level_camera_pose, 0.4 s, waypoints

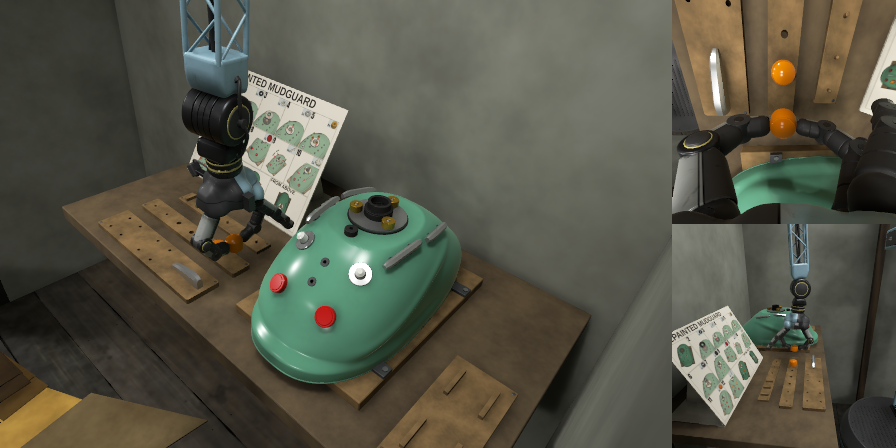R -157 563 723, 3 99 10, 66 -9 75, 29, tips 0 -28 157, 30 115 164, 0 24 159, -30 114 166. Base. Camera 626, 4 57 82, 100 -7 0
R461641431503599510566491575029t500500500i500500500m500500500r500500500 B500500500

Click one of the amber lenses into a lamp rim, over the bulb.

R465621418507594533564471571014t500505498i500487509m500493498r500492505
